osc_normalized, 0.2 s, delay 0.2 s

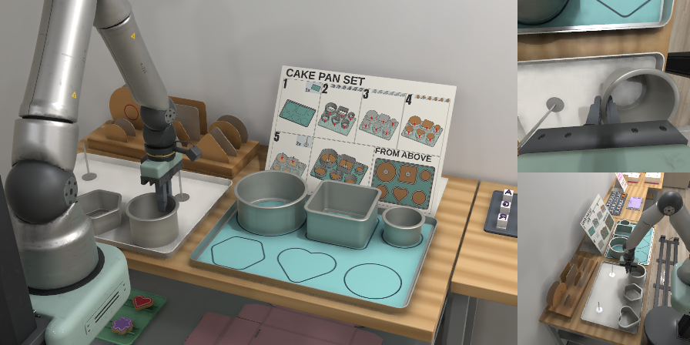R 407 -11 890, -7 0 -100, -100 0 7, 8. Base. Camera -776 -733 1736, 81 33 -49, 36 -93 -3

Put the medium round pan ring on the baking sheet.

[0.008, 0.004, 0.093, 0.000, 0.000, 0.000, 0.99, 0.000, 0.000, 0.000]
